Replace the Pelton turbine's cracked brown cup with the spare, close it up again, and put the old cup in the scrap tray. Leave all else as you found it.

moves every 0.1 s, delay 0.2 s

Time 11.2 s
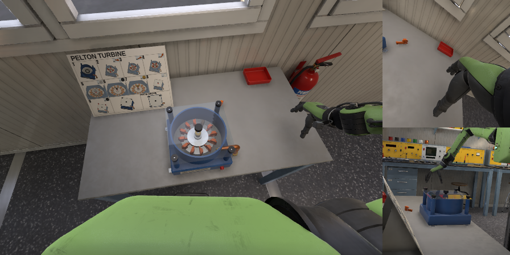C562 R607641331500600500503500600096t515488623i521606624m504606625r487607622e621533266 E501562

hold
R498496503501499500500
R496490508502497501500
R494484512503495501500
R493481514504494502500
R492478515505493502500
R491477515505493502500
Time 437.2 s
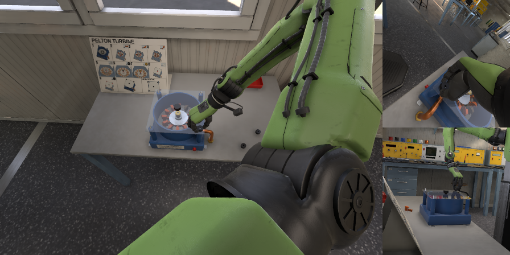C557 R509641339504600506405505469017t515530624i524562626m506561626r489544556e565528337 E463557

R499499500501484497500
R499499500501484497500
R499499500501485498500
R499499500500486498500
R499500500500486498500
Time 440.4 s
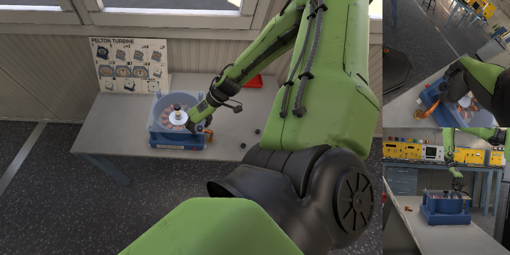C557 R509640339504600505404505473040t515520624i524574625m506574626r490540566e565528336 E463557

R500501500497518503500
R500501501497518502500
R500501501498518502500
R499502500499518501500
R500501499500519500500
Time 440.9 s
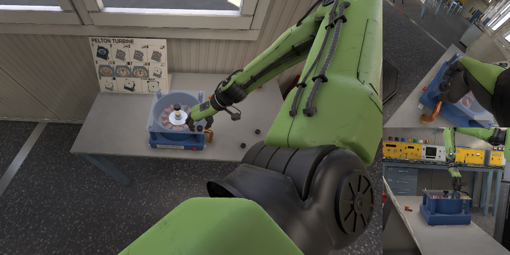C557 R509641340501600500400501502040t515520624i524574625m506574626r490540566e573532333 E463557

R499500499501519500500
R499499500501518500500
R500499500500518500500
R501498500498518500500
R500498500497518500500
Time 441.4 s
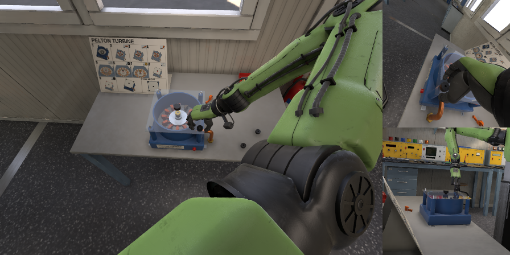C557 R508641340500600500408500539040t515520624i524574625m506574626r490540566e580537330 E463557

R500499500496518499500
R500499501496518498500
R499499501497517496500
R499500500498516495500
R499500499499516496500
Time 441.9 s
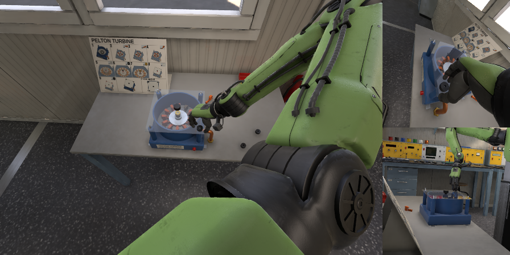C557 R508640340502600493425506566040t515520624i524574625m506574626r490540566e573533333 E463557

R499500499501516497500
R500500499502516497500
R500500500503515498500
R499500499504514500500
R500500499504514501500
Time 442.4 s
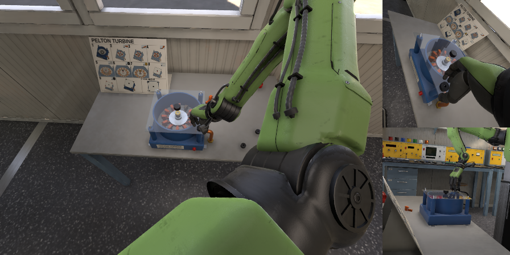C557 R508640340505600494448507585040t515520624i524574625m506574626r490540566e555527340 E463557

R500501499503512502500
hold
hold
R500500500500500500500
Rt500505500i500495500m500494500
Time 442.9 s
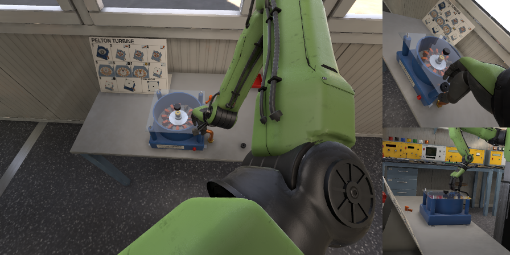C557 R508641340502600498462503592040t515520624i524574625m506574626r490540566e545528343 E463557

hold
Ri500495500m500494500
Rt500504500i500494500m500494500
Rt500504500i500495500m500494500
Rt500504500i500494500m500494500
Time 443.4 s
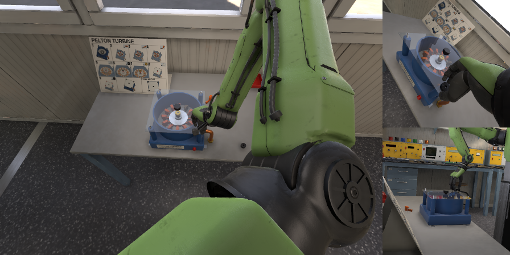C557 R508641340502600498462503592029t515524624i524568625m506568626r490540566e545528343 E463557

Rt500504500i500494500m500494500
Rt500499500i500494500m500499499
R500500500500499499500t500502499i499498499m500497498
R500500500498494498500t501511497i499496498m500494497r500500499
R500499500497489498500t501518495i498494497m500491497r500500497
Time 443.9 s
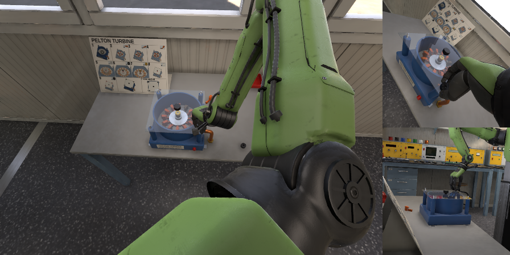C557 R508641340502600498461503592021t515526625i524561626m506562626r490540566e545528343 E463557

R501499500496486498500t501516496i499493498m500492497
R500499500496485499500r500500497
R500499500496485501500t499516495i499491497m500492496r500500497
R500499500497485502500t499517495m500491496
R501499499498484503500t498515495i498493497m500493497r500500497
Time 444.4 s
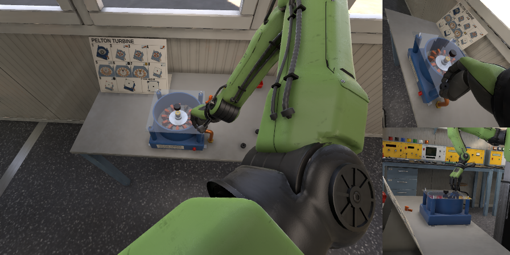C557 R508641340505600493441509580018t517529624i524561625m506561625r490540562e560528339 E463557

R501499499500483504500t499517495i498492498m500492497
R500499499502483505500t499519494i498490497m500490496r500501497
R500499499504483505500t499520493i498489496
R500500499504483503500i498489496r500501498
R500501499504482501500t498517495i498490497m499490496r500501499
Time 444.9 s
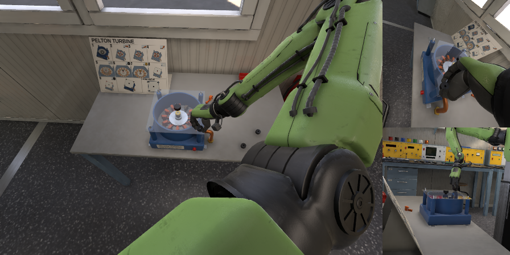C557 R508640340500600495419503558017t517529624i524562625m507562625r490541557e578535331 E463557

R499501499504482499500t498519494i498489496m499489495r500501499
R499502499503482499500t498518494r500501499
R499502500500481500500t499517495i498491497m500490496
R500501501498481501500t499514496i499493498m500492497
R501500501498481500500t500517495m500492497
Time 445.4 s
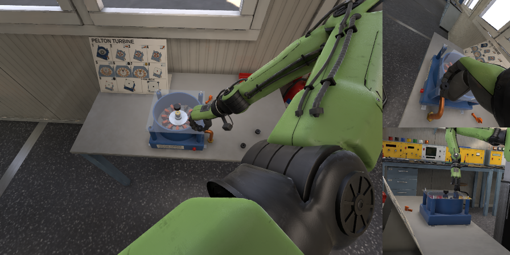C557 R508641340500600501404500529017t515529624i524560625m506561625r490543556e579536331 E463557

R501500501500482500500t501520493i499492497m499491496
R500500500501482499500t501521493i498491497m499490496
R500499500502482498500
R500499500503482497500t500519494
R499499500503482497500t499514496i498493498m500492497
